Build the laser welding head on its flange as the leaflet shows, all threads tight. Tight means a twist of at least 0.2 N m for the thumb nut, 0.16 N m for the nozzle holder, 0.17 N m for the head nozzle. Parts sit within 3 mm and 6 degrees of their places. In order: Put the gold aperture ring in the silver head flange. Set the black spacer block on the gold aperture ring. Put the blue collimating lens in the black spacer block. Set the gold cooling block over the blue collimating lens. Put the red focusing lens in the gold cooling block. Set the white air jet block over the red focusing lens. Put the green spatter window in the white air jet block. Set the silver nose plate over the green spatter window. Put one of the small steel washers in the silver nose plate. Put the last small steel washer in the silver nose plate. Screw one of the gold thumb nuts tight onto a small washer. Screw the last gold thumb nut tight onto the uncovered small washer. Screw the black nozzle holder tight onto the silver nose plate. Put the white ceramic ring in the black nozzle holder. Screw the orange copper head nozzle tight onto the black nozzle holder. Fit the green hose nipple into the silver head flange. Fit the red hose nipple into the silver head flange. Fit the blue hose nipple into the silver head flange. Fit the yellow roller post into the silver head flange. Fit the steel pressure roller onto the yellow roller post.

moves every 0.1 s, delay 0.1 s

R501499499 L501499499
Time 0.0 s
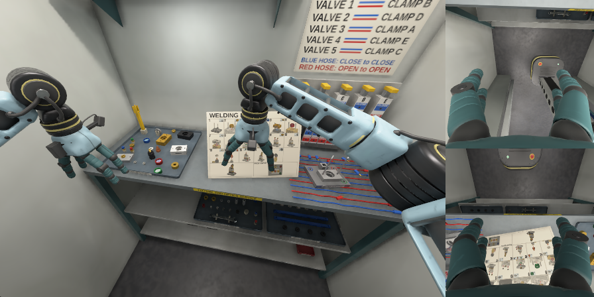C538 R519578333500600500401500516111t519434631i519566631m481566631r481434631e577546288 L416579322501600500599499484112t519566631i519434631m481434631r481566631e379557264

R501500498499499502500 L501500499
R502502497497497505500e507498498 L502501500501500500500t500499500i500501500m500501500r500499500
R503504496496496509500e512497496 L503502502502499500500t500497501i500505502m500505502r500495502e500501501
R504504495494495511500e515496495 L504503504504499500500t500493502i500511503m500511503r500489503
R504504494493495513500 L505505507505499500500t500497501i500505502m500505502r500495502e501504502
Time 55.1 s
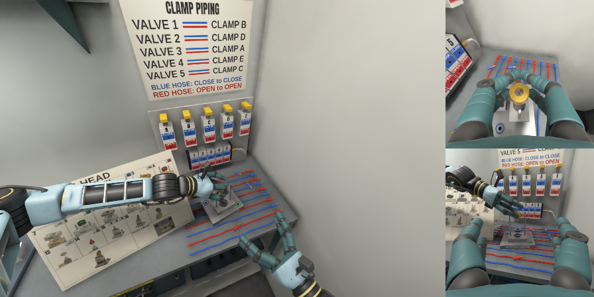C538 R529616301449493586586500551111t519434631i519566631m481566631r481434631e594605188 L502617341575550544551499414000t519505630i519495630m481477631r481521630e394572286

L501507499
L500507499
L500507499
L500507498
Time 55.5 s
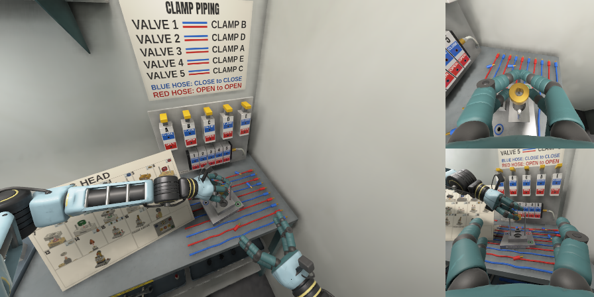C538 R529616301449493586586500551111t519434631i519566631m481566631r481434631e594605188 L502619341575550544551499414000t519505630i519495630m481477631r481521630e394573286

L500508498
L500507498
L500507499
L500507499
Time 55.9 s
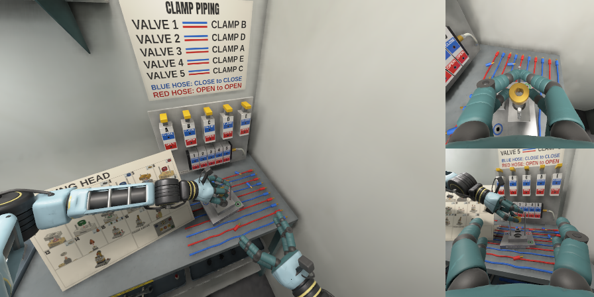C538 R529616301449493586586500551111t519434631i519566631m481566631r481434631e594605188 L502622341575550544551499414000t519505630i519495630m481477631r481521630e394575286

L500507498
L500507498
L500507498
L500507499
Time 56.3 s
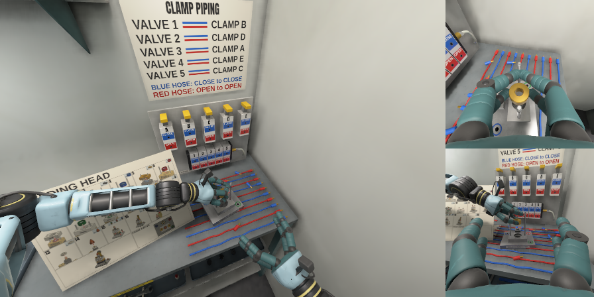C538 R529616301449493586586500551111t519434631i519566631m481566631r481434631e594605188 L502624341575550544551499414000t519505630i519495630m481477631r481521630e395576286

L500507499
L500507499
L500507498
L499508498
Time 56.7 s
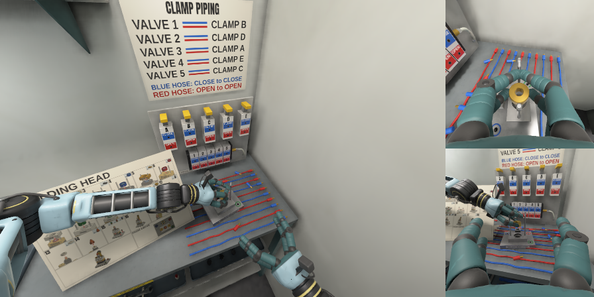C538 R529616301449493586586500551111t519434631i519566631m481566631r481434631e594605188 L502627341575550544551499414000t519505630i519495630m481477631r481521630e395578285

L499507499
L499507499
L500507499
L500507499
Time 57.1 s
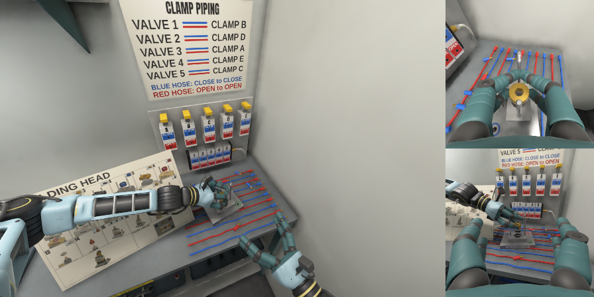C538 R529616301449493586586500551111t519434631i519566631m481566631r481434631e594605188 L502629341575550544551499414000t519505630i519495630m481477631r481521630e395579285

L500507500e502508498
L500506500
L500507499
L501507499
